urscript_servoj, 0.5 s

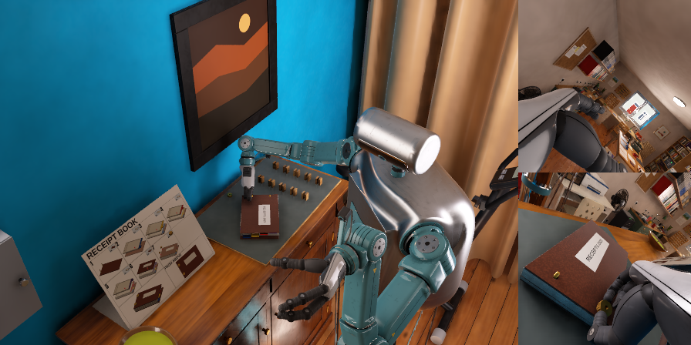R joints 17 55 7 54 85 -97 -101, 344 -556 42, 0 0 -100, 33 94 0, 9, tips 17 29 106, 18 62 106, 7 44 73. L joints 65 32 1 128 -1 -105 102, 465 407 611, 99 -11 0, -11 -99 0, 96, tips 15 12 123, 21 -106 124, 4 -106 125. Torso joints 514. Base. Camera 621 1024 1339, -16 -79 -59, -97 22 -3
servoj([0.3027, 0.9651, 0.1277, 0.9454, 1.4752, -1.7000, -1.7692]) # right
rq_move(232) # right
set_thumb([0.017, 0.029, 0.106]) # right
set_index([0.018, 0.062, 0.106]) # right
set_middle([0.007, 0.044, 0.073]) # right
servoj([1.1305, 0.5521, 0.0230, 2.2327, -0.0178, -1.8392, 1.7821]) # left
rq_move(0) # left
set_thumb([0.015, 0.012, 0.123]) # left
set_index([0.021, -0.106, 0.124]) # left
set_middle([0.004, -0.106, 0.125]) # left
set_torso([0.514])
set_base([0.000, 0.000, 0.0000])

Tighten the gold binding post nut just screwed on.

servoj([-0.0628, 0.8736, 0.4660, 1.3137, 1.4000, -1.4142, -1.1844]) # right
rq_move(255) # right
set_thumb([0.019, 0.042, 0.101]) # right
set_index([0.020, 0.051, 0.102]) # right
set_middle([0.007, 0.044, 0.068]) # right
servoj([1.1248, 0.5527, 0.0265, 2.2335, -0.0169, -1.8357, 1.7826]) # left
set_torso([0.515])
set_base([0.000, 0.000, 0.0004])
